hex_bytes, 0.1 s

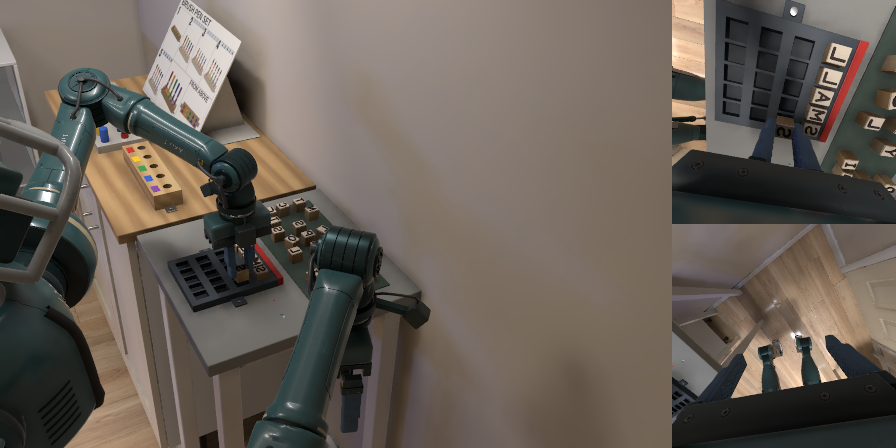R 31 668 613, 0 100 0, 14 0 -99, 110. L -150 790 1008, 0 100 0, 87 -1 49, 23. Base. Camera 837, 2 56 83, 100 -3 0

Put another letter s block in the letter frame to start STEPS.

8008008008008008000007FF80182D800800800DFB800800800
